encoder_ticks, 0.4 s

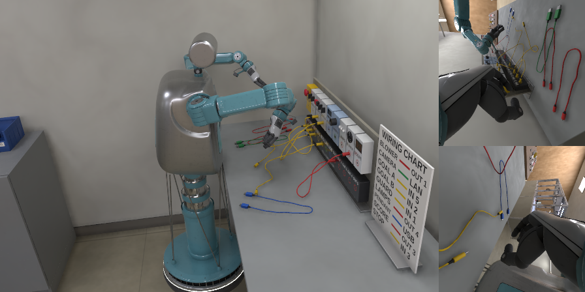R joints 113 18 -121 98 -50 109 -25, 328 -163 134, -66 10 -74, -15 -99 0, 11, tips 17 28 107, 17 66 108, 6 43 74. L joints 85 99 -71 124 121 -45 -89, 439 345 230, 67 1 -74, -1 100 0, 11, tips 18 -28 106, 17 -66 108, 7 -43 74. Torso joints 274. Base. Camera 78 -1735 921, 3 90 -44, 99 -8 -9
3336,2251,675,3163,1474,3287,1766,11,17,28,107,17,66,108,6,43,74,3013,3176,1244,3461,3419,1536,1036,11,18,-28,106,17,-66,108,7,-43,74,274,0,0,2048

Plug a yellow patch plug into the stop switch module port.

3356,2152,655,3204,1414,3266,1684,12,18,28,107,17,66,108,6,44,74,3013,3176,1245,3461,3420,1535,1036,11,18,-28,106,17,-65,108,7,-43,74,274,0,0,2048
